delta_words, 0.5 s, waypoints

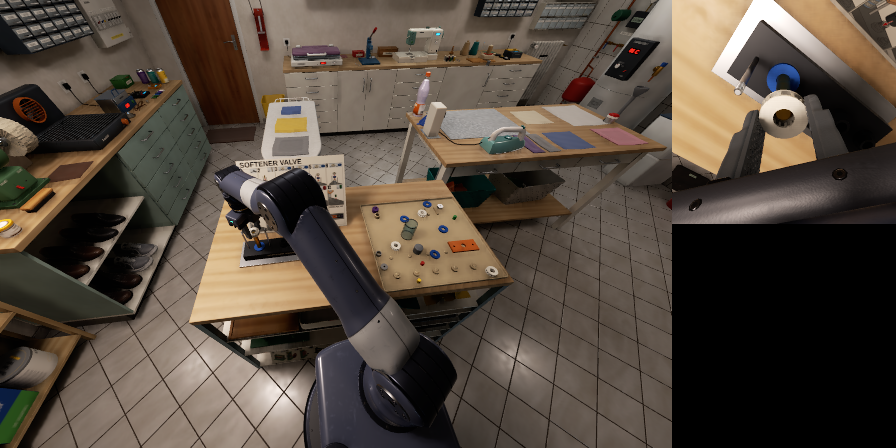R -293 616 506, 0 100 -1, 45 0 89, 37. Base. Head -8 49. Camera 754, 0 75 66, 100 0 0

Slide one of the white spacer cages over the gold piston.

R down 27 close 10 B500500500 E499500
